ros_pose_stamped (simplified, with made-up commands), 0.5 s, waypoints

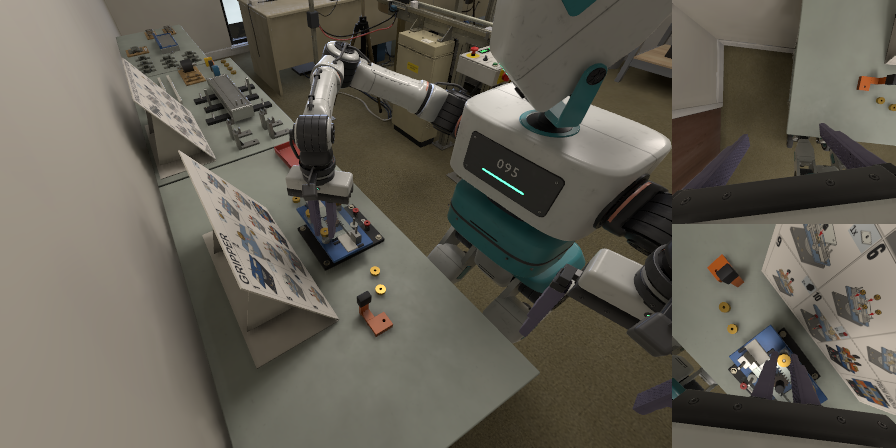R 469 -188 95, 0 0 -100, 68 -73 0, 22. L 346 293 207, 0 0 -100, 23 -97 0, 128. Base. Camera 684 266 651, -32 -60 -73, -85 52 -5
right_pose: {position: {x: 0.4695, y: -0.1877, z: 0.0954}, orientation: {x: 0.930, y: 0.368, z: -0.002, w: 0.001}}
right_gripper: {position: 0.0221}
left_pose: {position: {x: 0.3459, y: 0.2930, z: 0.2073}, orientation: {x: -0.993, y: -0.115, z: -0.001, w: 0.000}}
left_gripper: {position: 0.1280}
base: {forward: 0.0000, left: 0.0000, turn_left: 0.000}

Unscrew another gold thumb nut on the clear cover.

right_pose: {position: {x: 0.4695, y: -0.1876, z: 0.0953}, orientation: {x: 0.606, y: 0.795, z: -0.002, w: -0.002}}
right_gripper: {position: 0.0004}
left_pose: {position: {x: 0.3459, y: 0.2930, z: 0.2071}, orientation: {x: -0.993, y: -0.115, z: -0.001, w: 0.000}}
base: {forward: -0.0001, left: 0.0000, turn_left: 0.000}
